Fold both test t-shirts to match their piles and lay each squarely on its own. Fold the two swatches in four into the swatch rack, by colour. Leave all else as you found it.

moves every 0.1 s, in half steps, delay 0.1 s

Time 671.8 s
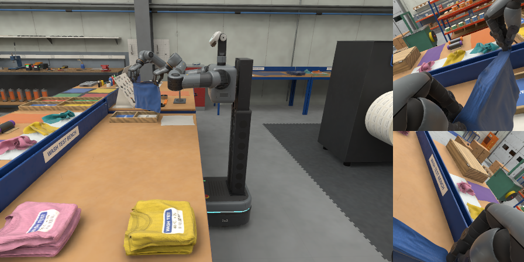C520 R382570724494600493434491425000t512545623i523546623m506555628r487548621e470568779 L431570698482596521593510536000t516454621i524443625m506445624r487450621e471555610

hold
hold
hold
hold
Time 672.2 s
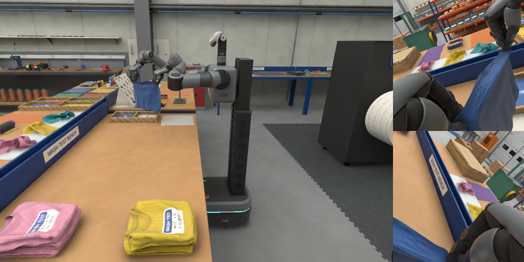C520 R382570724494600493434491425000t512545623i523546623m506555628r487548621e470568779 L431570698482596521593510536000t516454621i524443625m506445624r487450621e471555610

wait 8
B496500505
B487500516
R500498502502500502500 B475499531
R506494499 B464498546
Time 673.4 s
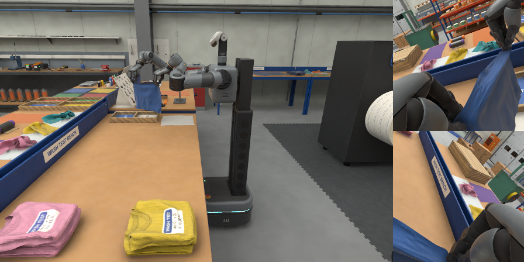C520 R385571718494600493438491422000t512545623i523546623m506555628r487548621e472568775 L435571693482596520591509540000t516454621i524442625m506445624r487450621e480555607

R509490495 L515494492 B454498557
R507492495 L514494492 B447497563
L507498497 B441496570
R499500504 B438496574
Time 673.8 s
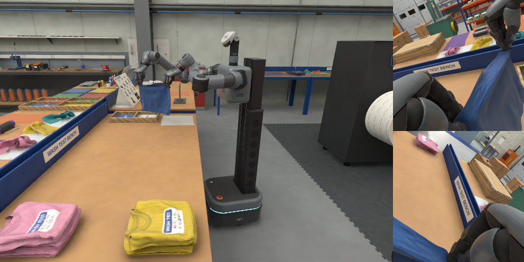C520 R403570691495600493451491413000t512545623i523546623m506555628r487548621e477568765 L457570675478596517583510554000t516454621i524442625m506445624r487450621e508555599

B439496572
B441496570
B446496565
R494502503500500500500 B453497554
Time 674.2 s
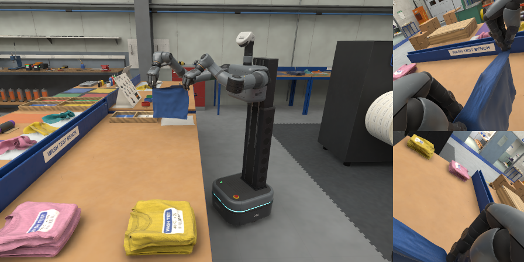C520 R434570661496600492471491405000t512545623i523546623m506555628r487548621e489568749 L490570657475596511570510571000t516454621i524443625m506445624r487450621e557555594

B463498542
B473499529
R488506504 L494504501 B485499516
R488506506 L494504501
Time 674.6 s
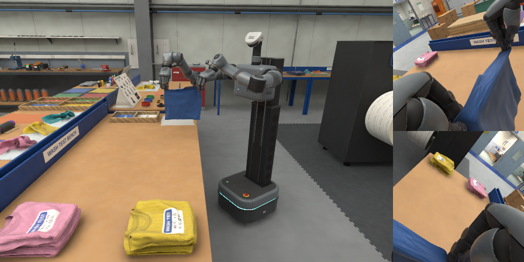C520 R454570648497600491483491402000t512546622i523546623m506554627r487548621e499568741 L510570651473596508561510579000t516454621i524443625m506445624r487450621e587555597

hold
hold
R498500499
R503496500
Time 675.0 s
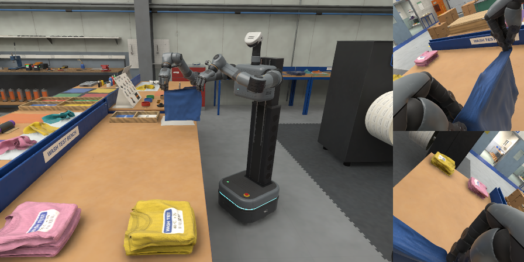C520 R452571649497600491483491402000t512546622i523546623m506554627r487548621e500568741 L508571651474596508561510579000t516454621i524443625m506445624r487450621e589555598

hold
hold
hold
hold
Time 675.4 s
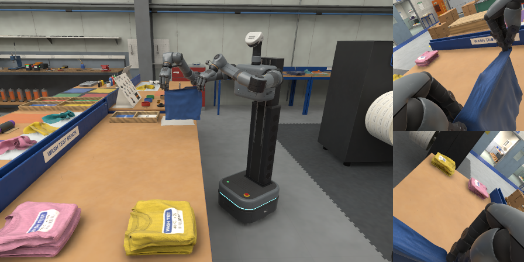C520 R453571649497600491483491402000t512546622i523546623m506554627r487548621e500568741 L509570651474596508560510579000t516454621i524443625m506445624r487450621e589555598

hold
R503498500 L502498501500500500500
hold
Lr500501500
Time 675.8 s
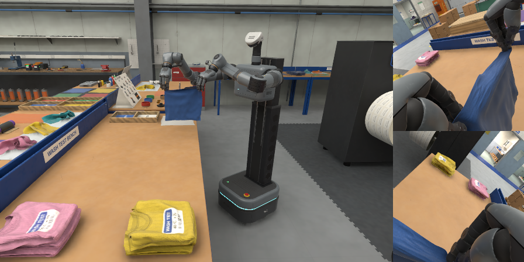C520 R454570648497600491483491402000t512546622i523546623m506554627r487548621e500568741 L509570651474596508560510579000t516454621i524443625m506445624r487450621e589555598

hold
hold
hold
hold
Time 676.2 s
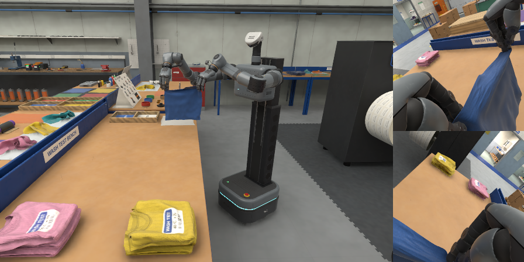C520 R453570648497600491483491402000t512546622i523546623m506554627r487548621e500568741 L509570651474596508560510579000t516454621i524443625m506445624r487451621e589555598

hold
hold
hold
hold
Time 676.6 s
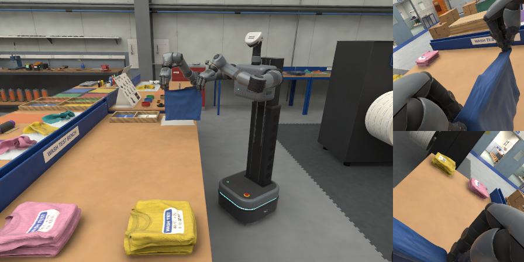C520 R453570648497600491483491402000t512546622i523546623m506554627r487548621e500568741 L509570651474596508560510579000t516454621i524443625m506445624r487451621e589555598

hold
hold
hold
hold
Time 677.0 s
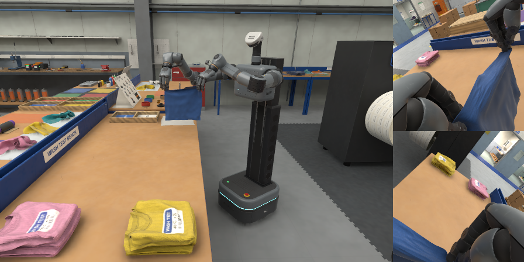C520 R453570648497600491483491402000t512546622i523546623m506554627r487548621e500568741 L509570651474596508560510579000t516454621i524443625m506445624r487451621e589555598

hold
hold
hold
hold
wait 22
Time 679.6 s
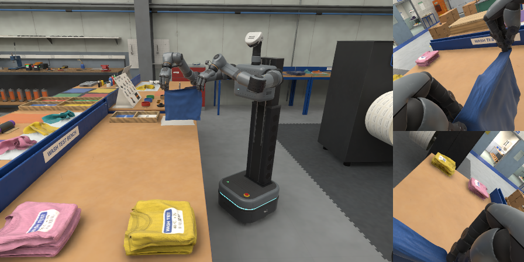C520 R453570648497600491483491402000t512546622i523546623m506554627r487548621e500568741 L509570651474596508560510579000t516454621i524443625m506445624r487451621e588555598

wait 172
R500506490 L505506486e515488486
R501514478497498500500 L508512476499500502500e530480477
R505524464 L510516463e538490473
R505530454496498502500 L512518454498500503500e540504473
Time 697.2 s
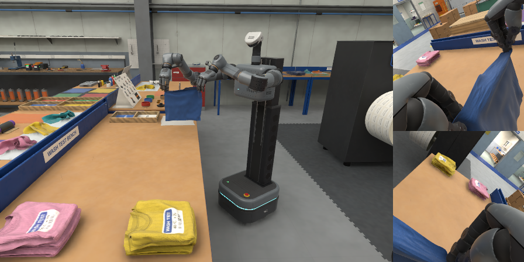C520 R454572646497600491484490402000t512546622i523546623m506554627r487548621e500569739 L509571649473596507560511580000t516454621i524443625m506445624r487451621e591553596

R503532452494498501500 L513522452
R501530458494498501500 L514524455496498502500
R500528463494498501500 L510524460
R499526464 L508522463498500503500
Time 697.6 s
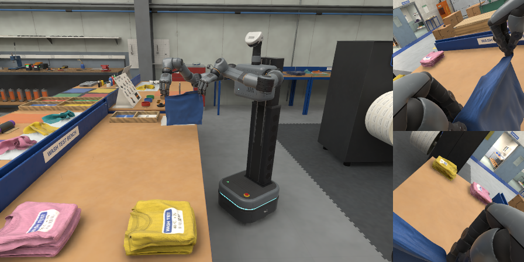C520 R455579636497599488486487402000t512547622i523546623m506555628r487548621e501571734 L511576639471596504558514580000t516454621i524442625m506445624r487451621e599554591

R496524465496500502500 L508524463
R496520465495500504500 L509524462496502502500
R496520472496500502500 L508522466
R496520479496502502500 L507522478
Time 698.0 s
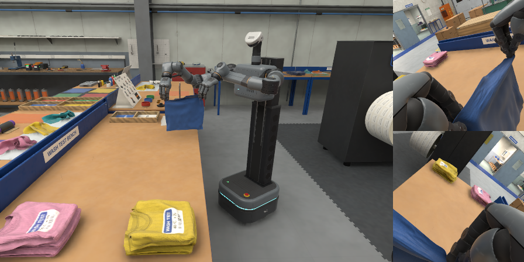C520 R455584629497599485487484402000t512547622i523546623m506555628r487548621e503572729 L512581631470595502558517580000t516454621i524442625m506445624r487451621e606557588

R495522494 L504520491499500502500
R494522505 L503520502
R492520514499500502500 L503520512
R494520518 L504520518e497502500
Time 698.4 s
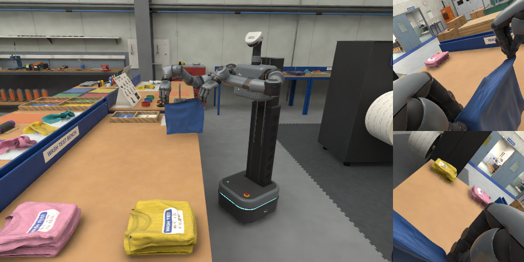C520 R455588626497599483487483402000t512547622i523546623m506555628r487548621e504575729 L512586629469595501558518580000t516454621i524442625m506445624r487451621e608559588

R495520524 L504520521e493504502
R495518526 L503520522
R494520528 L504522525
R494522528 L504526525
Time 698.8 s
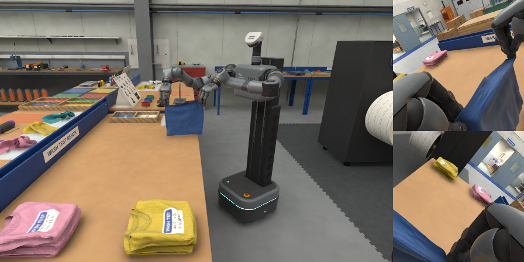C520 R455592630497598483487483402000t512547622i523546623m506555628r487548621e504578733 L511589633469595501558518580000t516454621i524442625m506445624r487451621e605560589

R496524529 L504526528501502498500
R494524531503500500500 L503524530
R495524534 L503526532504500498500
R495526534 L503526532
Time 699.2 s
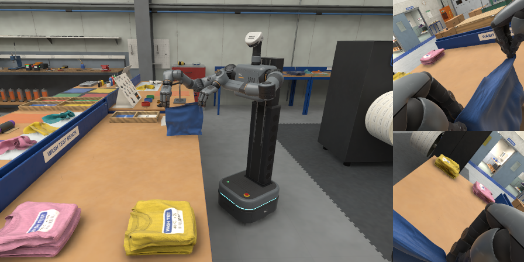C520 R455597636497599484487483402000t512547622i523546623m506555628r487548621e504582738 L511594639469595501558518580000t516454621i524442625m506445624r487451621e601563591

R494526535502502501500 L502528534
R495526536 L502528534501502498500
R495528536503500500500 L504528535
R495528536 L505526536503502500500e482510514
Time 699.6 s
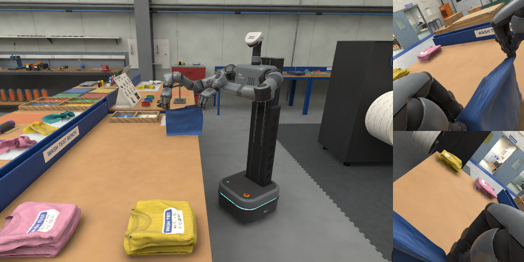C520 R455604645497599485486485402000t512547622i523546623m506555628r487548621e505586746 L511601646470595502558516580000t516454621i524442625m506445624r487451621e595568595

R496524535 L504526535504502498500
R496524535502500501500 L502524534
R494524535504500501500 L502524534
R495526534 L504526535504502498500
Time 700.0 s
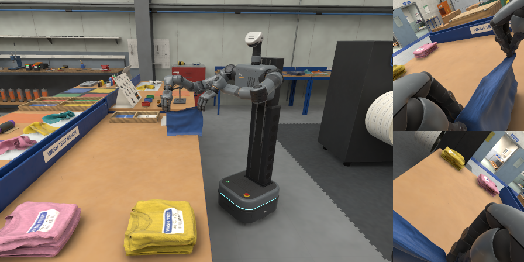C520 R455609652497599486487486402000t512547622i523546624m506555628r487548621e507589752 L511606654471596504558515580000t516454621i524442625m506445624r487451621e591571599

R495524534503502500500 L505526534
R495526534 L503526532504500498500
R495526534503500500500 L503526532
R495526534 L502526534502502497500
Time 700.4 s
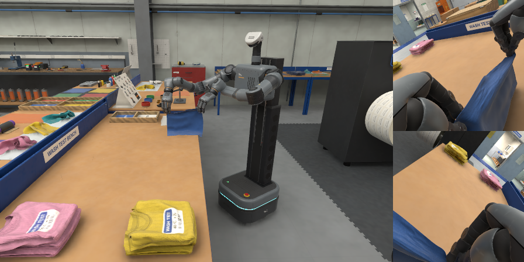C520 R454615659498599488486488402000t512547622i523546624m506555628r487548621e509591757 L510611661472596505558512581000t516454621i524442625m506445624r487451621e587574603

R494524535503500500500 L502526534502502497500e484510518
R495522534 L506524532504502498500
R496518529503500502500 L505518526504500498500
R497510520 L504514521
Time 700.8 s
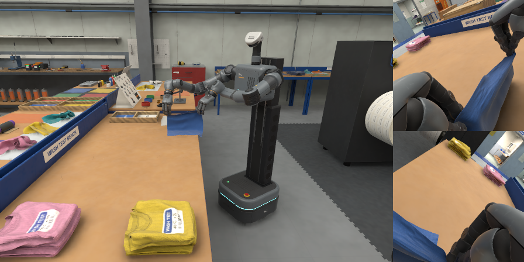C520 R454619665499599490487490401000t512547622i523546624m506555628r487548621e510592761 L510616667473596506558511580000t516454621i524442625m506445624r487451621e584576606

R497504510 L505508514
hold
hold
L504502498
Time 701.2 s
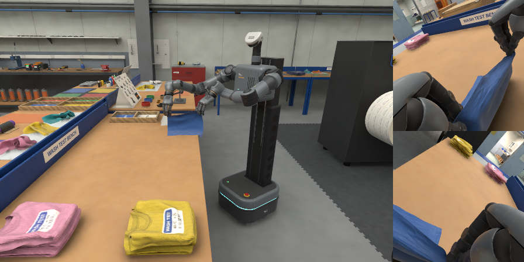C520 R454621668498600491487491401000t512547622i523546624m506555628r487548621e511593763 L510617670473596507558510581000t516454621i524442625m506445624r487451621e582577609

hold
hold
hold
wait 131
R496498492502502501500 L506502492502502497500
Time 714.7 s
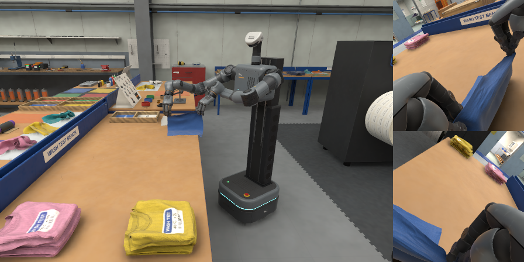C520 R454621668498600491487491401000t512547622i523546624m506555628r487548621e511593763 L510617670473596507558510581000t516454621i524442625m506445624r487451621e582577608

R497500480503502500500 L506504482505500496500
R497504468506500499500 L507508470508498493500
R498508459507500500500 L508512463507498490500
R498510459507500500500 L507514460507498490500
